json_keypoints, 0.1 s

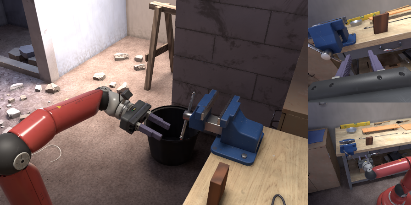R 366 -228 922, 0 -97 -23, -100 0 0, 46. Camera -283 -543 1518, 73 39 -56, 47 -88 1
{"arm": {"points": [365.7, -110.8, 949.4, 398.9, -227.7, 922.3, 332.7, -227.7, 922.3]}}

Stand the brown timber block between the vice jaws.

{"arm": {"points": [320.5, -117.0, 965.8, 372.7, -233.8, 936.6, 266.5, -233.0, 936.5]}}
